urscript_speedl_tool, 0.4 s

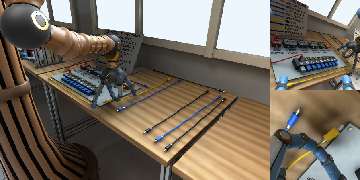R -103 473 853, 0 100 0, -55 0 84, 0, tips 0 -7 164, 119 0 175, -1 8 164, -116 0 177. L -664 260 1171, 98 -2 19, 5 -95 -32, 195, tips 0 110 179, 110 0 179, 0 -109 179, -109 0 179. Camera 505, 0 44 90, 100 0 0

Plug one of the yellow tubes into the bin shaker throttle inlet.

speedl(in_tool([0.002, -0.001, -0.032, 0.00, 0.00, 0.00]), a=5) # right
rq_move(255) # right
set_thumb([0.000, 0.000, 0.000]) # right
set_index([-0.004, 0.000, 0.002]) # right
set_middle([0.000, 0.000, 0.000]) # right
set_ring([0.000, 0.000, 0.000]) # right
speedl(in_tool([0.000, 0.000, 0.000, 0.00, 0.00, 0.00]), a=5) # left
rq_move(0) # left
set_thumb([0.000, 0.000, 0.000]) # left
set_index([0.000, 0.000, 0.000]) # left
set_middle([0.000, 0.000, 0.000]) # left
set_ring([0.000, 0.000, 0.000]) # left
